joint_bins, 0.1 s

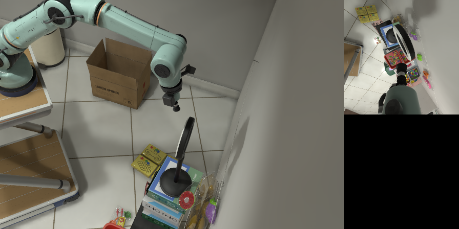R joints 42 42 -6 58 3 66 -82, 721 -623 1228, 16 -20 -97, 55 -79 26, 40. Camera 330 -1200 2125, 33 50 -80, 89 -44 9

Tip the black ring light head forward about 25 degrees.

130 135 130 117 126 130 125 255
